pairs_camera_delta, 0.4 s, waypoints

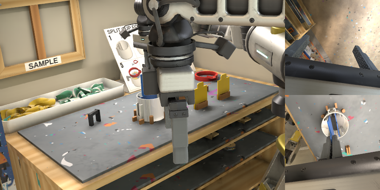R 27 -86 1229, 7 94 33, -62 -22 75, 2. L 52 65 577, 7 94 33, 4 33 -94, 110. Base. Camera 1377, -7 -94 -33

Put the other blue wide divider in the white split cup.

R: position x=+3 y=+38 z=+13 rotation rx=+0.0 ry=-0.2 rz=-0.2 grip=-2 | L: position x=+0 y=+1 z=+1 rotation rx=+0.0 ry=+0.0 rz=-0.1 | base forward=+0 left=+0 turn_left=+0.0
